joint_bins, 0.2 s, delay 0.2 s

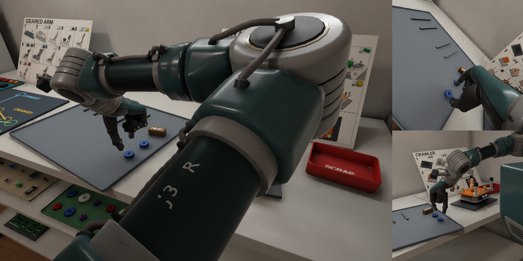R joints 108 0 -94 109 68 -76 88, 398 224 60, 0 0 -100, 89 46 0, 21, tips 15 22 124, 15 72 125, 6 43 74, -10 40 66, -22 39 60. Torso joints 547. Camera 171 -230 377, 62 59 -53, 68 -73 -1

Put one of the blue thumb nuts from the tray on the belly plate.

128 128 128 128 128 128 128 55 128 128 128 128 128 128 128 128 128 128 128 128 128 128 128 128
